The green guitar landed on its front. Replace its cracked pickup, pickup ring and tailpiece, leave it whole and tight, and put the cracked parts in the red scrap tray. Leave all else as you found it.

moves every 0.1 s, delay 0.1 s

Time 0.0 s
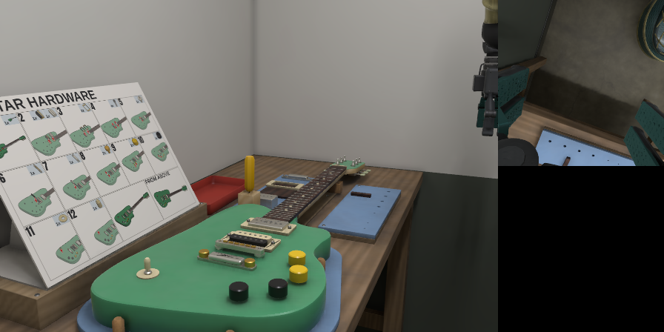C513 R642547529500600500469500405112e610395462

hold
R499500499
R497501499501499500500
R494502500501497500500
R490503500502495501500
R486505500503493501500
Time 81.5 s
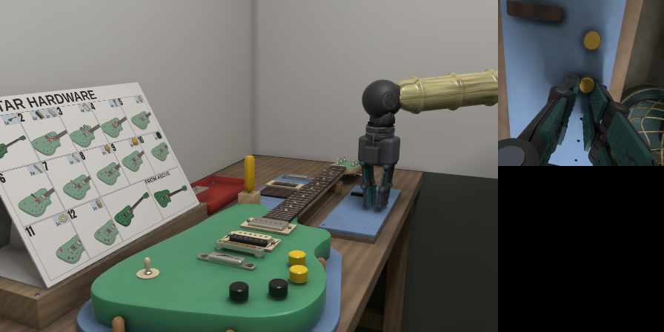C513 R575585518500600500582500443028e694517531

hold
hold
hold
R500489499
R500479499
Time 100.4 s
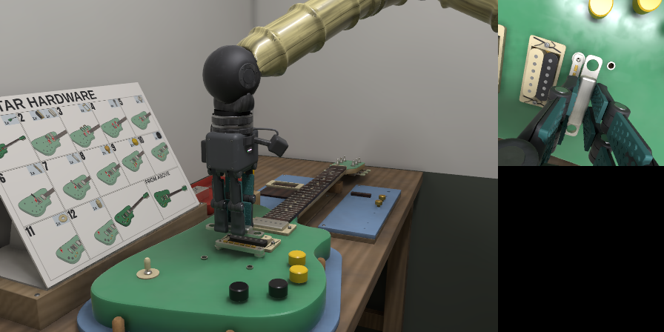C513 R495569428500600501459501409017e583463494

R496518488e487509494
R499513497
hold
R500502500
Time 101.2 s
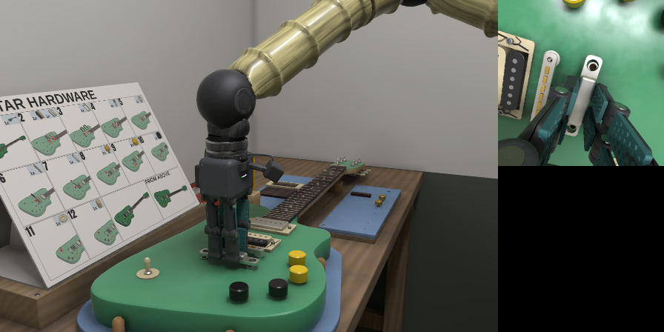C513 R494575425500600500458500409017e580465492

R499500499
R498502499
R498503499
R499503499
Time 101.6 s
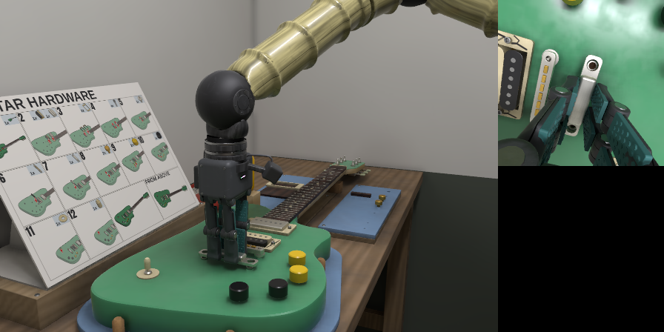C513 R493576425500600500458500409017e579466492

R500502499
R500502499
R500502500
hold
R500503500
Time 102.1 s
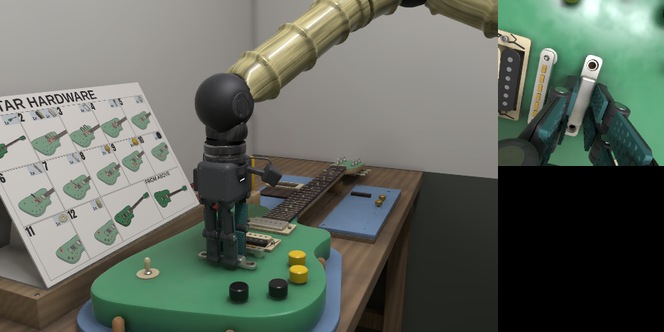C513 R493576425500600500458500409017e579466492

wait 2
R499503499
hold
R500503499
R501501499
R502499500
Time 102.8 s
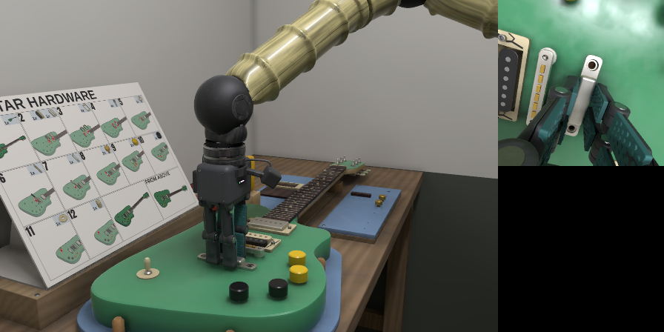C513 R493577425500600500458500409017e578466491

R501499501
hold
R500499501
R499499501
R498500500501500500500
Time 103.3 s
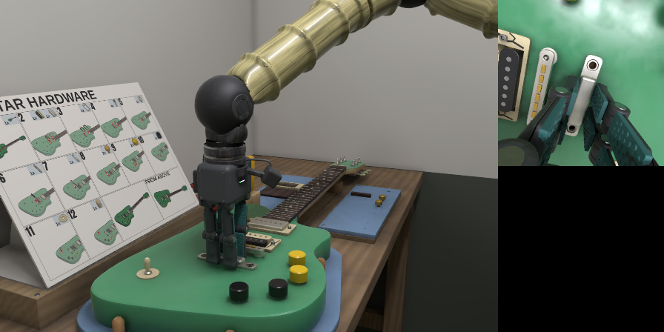C513 R493577425500600500458500409017e579466491

R498500499
hold
R499499498
R500499498500501501500
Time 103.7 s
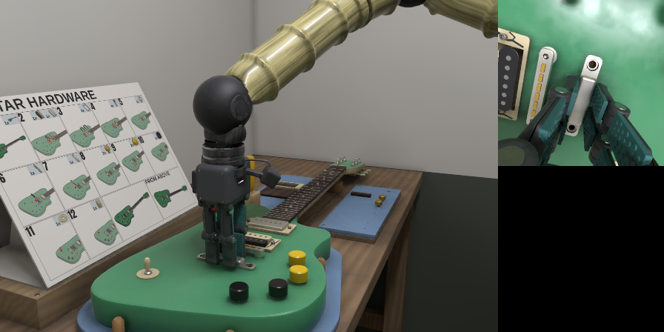C513 R493577425500600501458501409017e578466491

R500499499
R500500500
hold
R500500500500500500500
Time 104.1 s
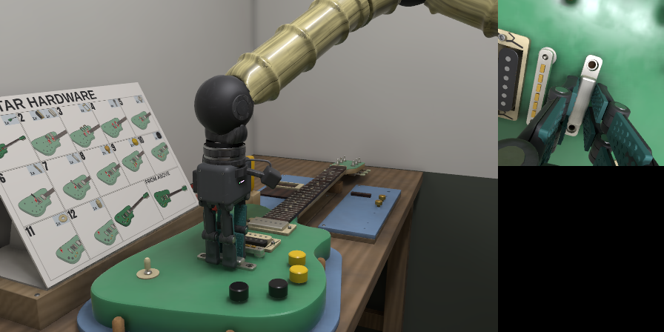C513 R493577425500600501458500409017e578466491

hold
hold
R500500500500500500514
R500500500500500500512
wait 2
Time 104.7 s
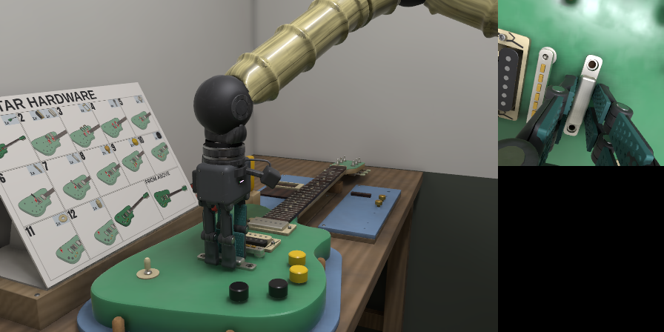C513 R493577425500600501458500409030e578466491

hold
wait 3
R499499500e500504502
hold
hold
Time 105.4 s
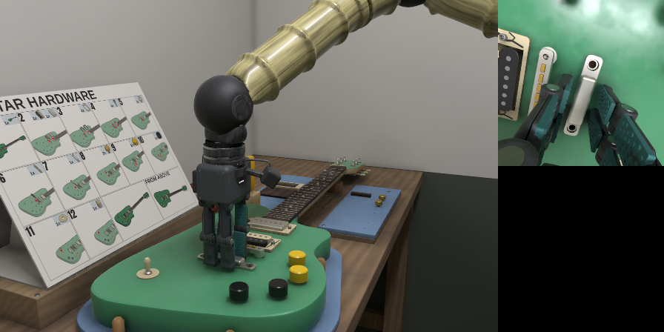C513 R493577425500600501458500409030e578467491

hold
R501490499
R502481501
R510478511500497500500
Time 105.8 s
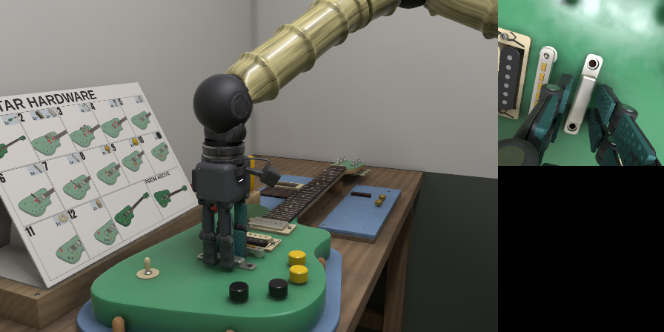C513 R493574425500600501458500409030e580464491

R520482522500494500500e528495521
R531489533500491500500e538501530
R539496540500488500500e546504534
R541500543500485499500e550508535
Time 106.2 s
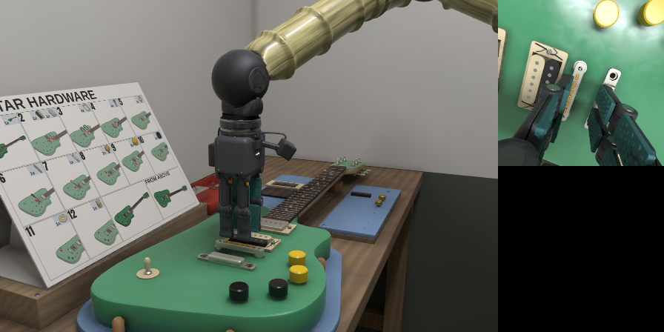C513 R503568436499600501468500405030e596464504

R541500545500484499500e552510533
R542502546500482499500e555513532
R542501546500480499500e557516530
R543500546500480499500e559518527
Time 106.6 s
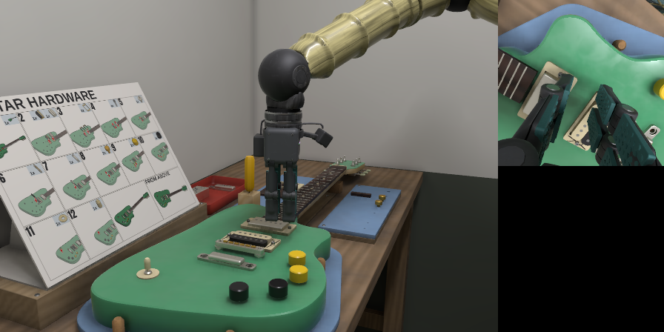C513 R521568456499600500494500400030e620470519

R543498547501479500500e563520524
R543498546501479499500e563524521
R543500545501479499500e562527517
R542502546501479499500e562530514
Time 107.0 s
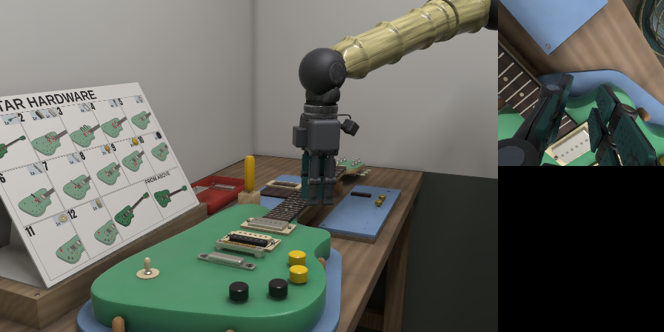C513 R539568477499600500525500403030e648480529

R541504546501480499500e558534510
R540501546501481499500
R541499545501482499500
R541500544501483499500
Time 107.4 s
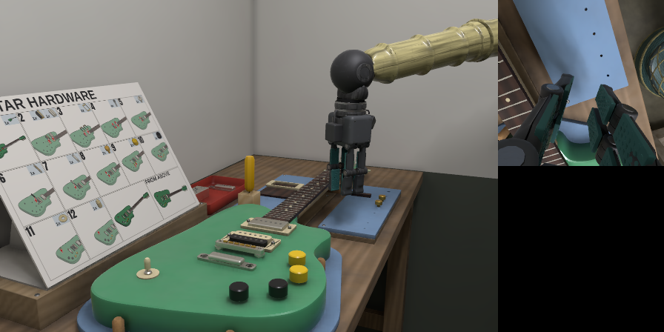C513 R557568498499600500552500415030e675497533

R538504542501485499500
R531509535501489499500
R522514526501492499500
R513521515501495499500
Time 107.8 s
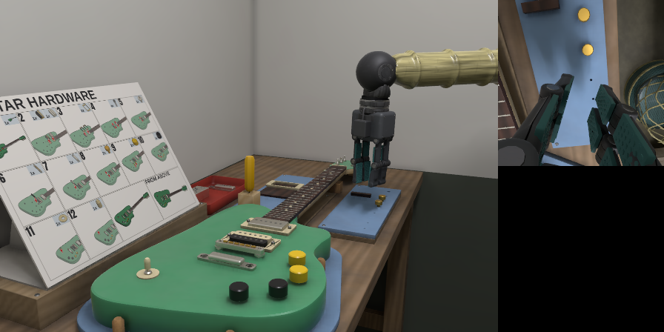C513 R572571515499600500568501427030e692514531

R506526506501497499500
R502523501
R500516499
R499507499
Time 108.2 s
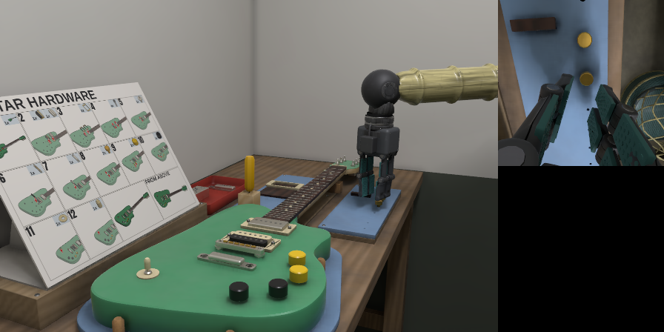C513 R574581518500600500571500430030e693516531

hold
R500500500
hold
hold
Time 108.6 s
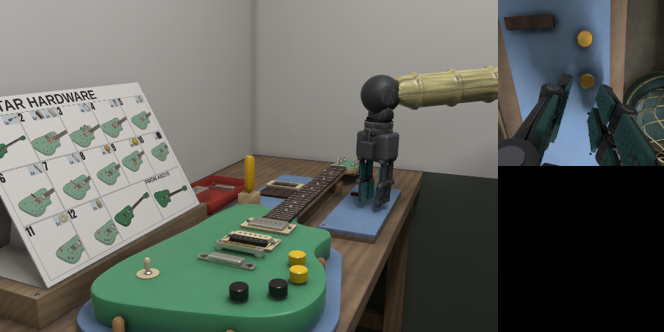C513 R574583518500600500571501430030e693516531

hold
hold
R499498498
hold
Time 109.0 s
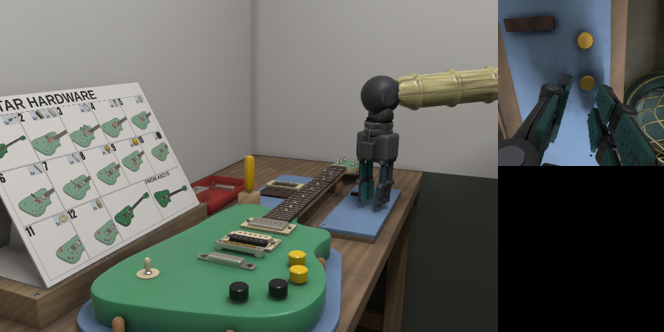C513 R574583518500600500571501430030e693516531

hold
hold
R501503499500500500494
R501506498
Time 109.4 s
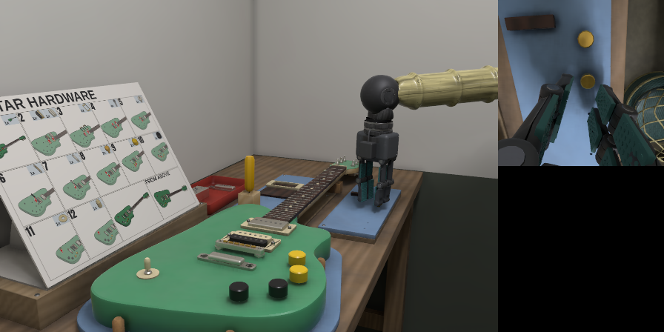C513 R574583518500600500571501430028e693516531

R501506498
R500504499
hold
hold
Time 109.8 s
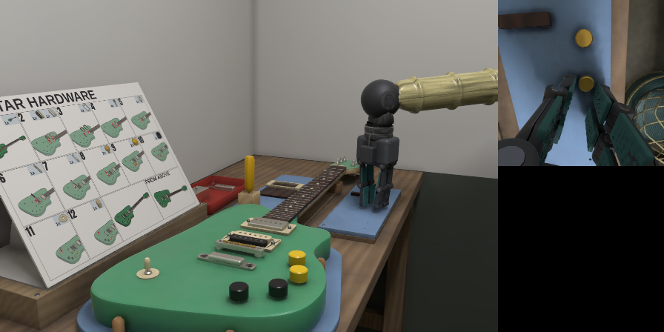C513 R574585518500600500571500430024e693516531

R500500499500500500489
hold
hold
hold
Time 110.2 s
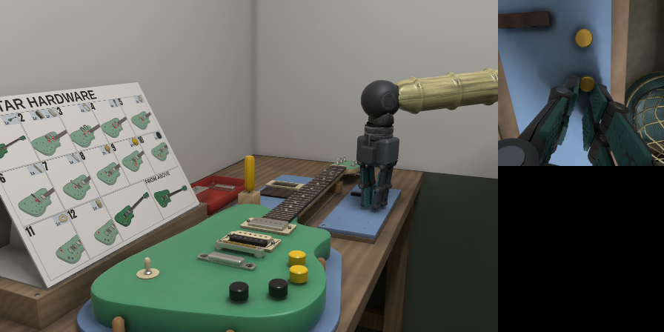C513 R574585518500600500571500430016e693516531

hold
R500499500500500500495
hold
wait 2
R500496499
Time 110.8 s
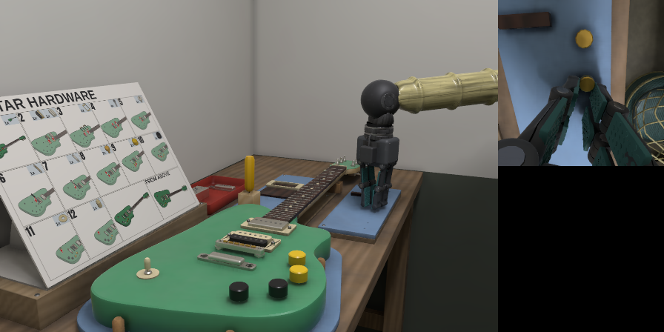C513 R574585518500600500571500430016e693516531

R500490499
R500478499
R501468499
R499464497500498500500
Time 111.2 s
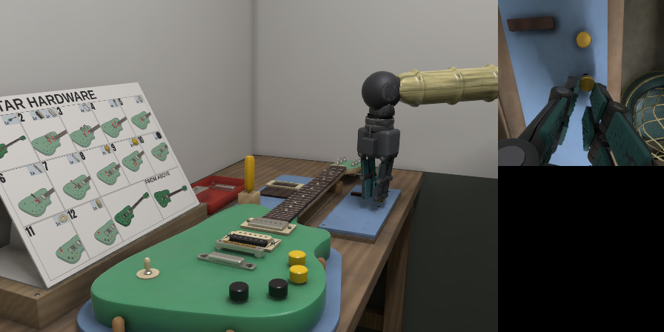C513 R574576518499600500571501430016e694517531

R495466492500495499500
R485474478500489499500
R475483464500484500500
R468491453500479500500
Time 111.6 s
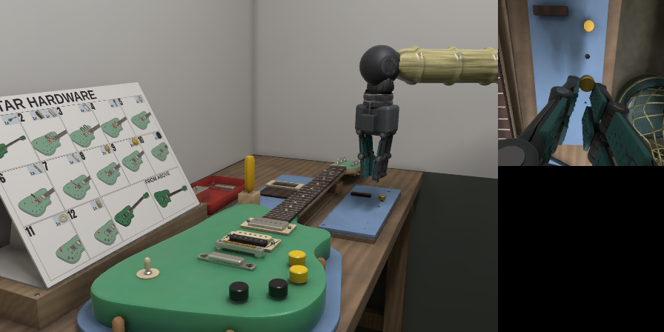C513 R569565509500600500581501441016e686507532

R464496447500474500500e450456503
R463499445500470500500e445460500
R463500446499468501500e444462496
R463500447499467501500e442465493
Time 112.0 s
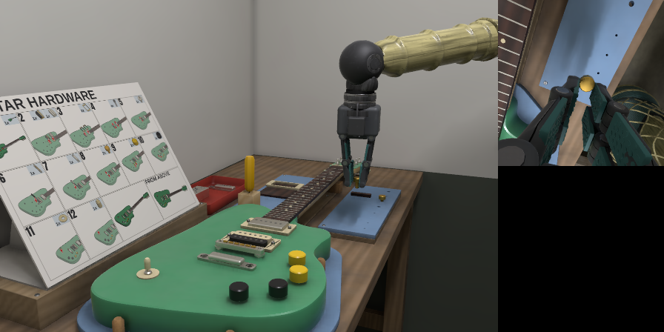C513 R553564486500600501598500481016e662487531

R464501449499465501500e442471491
R462500447499464500500e439474488
R461497445499465500500e437477484
R462496444499465501500e439480481
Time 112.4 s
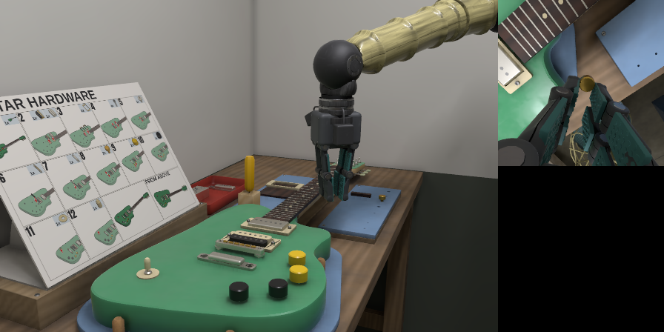C513 R538564463501600501594499533016e635474525

R463496445499465501500e440485478
R462497447499467501500e441489476
R461499447499470501500e442492473
R460501448499473501500e444495471
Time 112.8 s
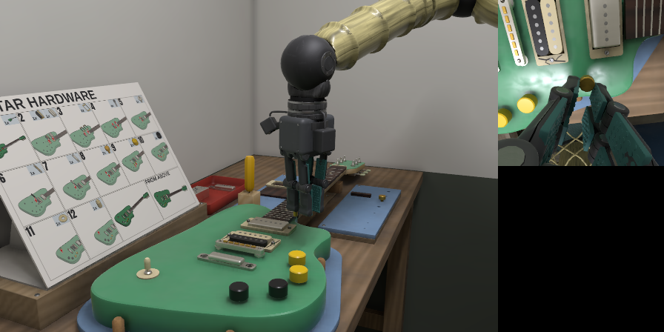C513 R522563439500600501567499574016e608468513

R463503451499476500500e447499471
R470506458499482500500e456503475
R477511467499488501500e466505480
R486513480499493501500e479506488
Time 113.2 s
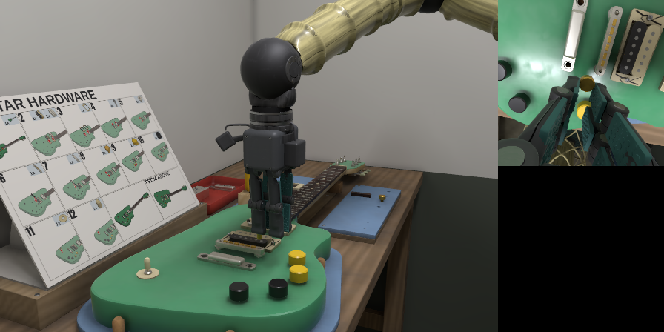C513 R509566420501600500544499590016e588469501

R493512492e489507495
R498508498
R500502500500500501500
hold
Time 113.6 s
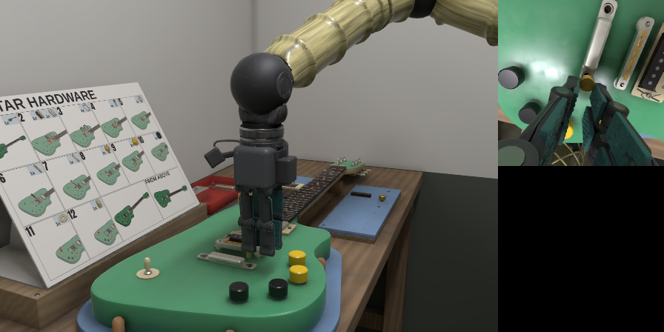C513 R507569418500600500542500591016e586470500

hold
hold
R500503500
R501504500
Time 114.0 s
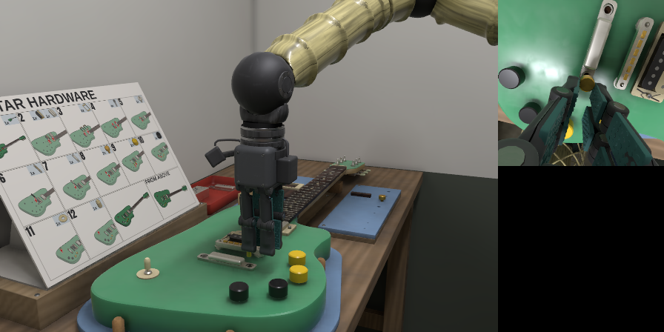C513 R507569418500600500542500591016e586470500

R501505500
R500505500
R500505500
R500505500
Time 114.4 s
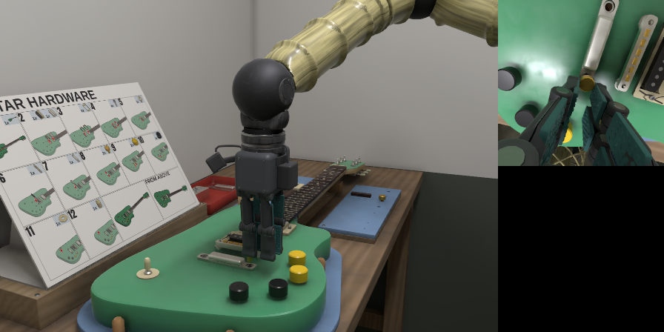C513 R508571418500600500542500591016e585471500

R500505499
R501505499
R501505499
R500505499
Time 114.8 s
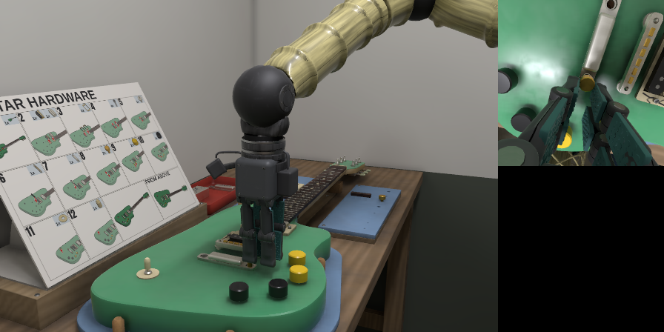C513 R508574418500600500542500591016e585472499

R500499499
R500496499
hold
hold
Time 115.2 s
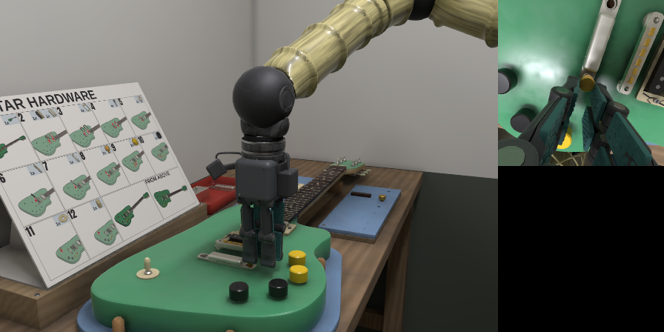C513 R508573418500600500542500591016e584472499

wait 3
R500500498
hold
R501501499
hold
R501500500
